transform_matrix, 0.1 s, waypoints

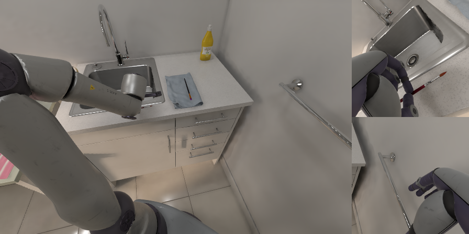R 395 -242 1225, 0 0 -100, 98 -20 0, 106, tips 16 -12 136, 28 115 137, 6 116 138, -18 116 134. L 390 422 939, -8 9 -99, -65 -76 -2, 0, tips 17 -41 113, 24 -56 114, 6 -32 82, -11 -28 72. Head 27 49. Camera 40 35 1442, 59 30 -75, 45 -89 0
right matrix: 0.201 0.980 0.000 0.395 0.980 -0.201 0.000 -0.242 0.000 0.000 -1.000 1.225; gripper: 0.106; thumb: 0.016 -0.012 0.136; index: 0.028 0.115 0.137; middle: 0.006 0.116 0.138; ring: -0.018 0.116 0.134
left matrix: 0.752 -0.654 -0.076 0.390 -0.649 -0.756 0.088 0.422 -0.116 -0.017 -0.993 0.939; gripper: 0.000; thumb: 0.017 -0.041 0.113; index: 0.024 -0.056 0.114; middle: 0.006 -0.032 0.082; ring: -0.011 -0.028 0.072
head: 0.469 0.848

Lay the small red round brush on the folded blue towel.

left matrix: 0.745 -0.662 -0.082 0.389 -0.656 -0.749 0.092 0.422 -0.123 -0.015 -0.992 0.951; thumb: 0.018 -0.043 0.111; index: 0.024 -0.054 0.112; middle: 0.005 -0.032 0.083; ring: -0.011 -0.028 0.073
head: 0.467 0.849
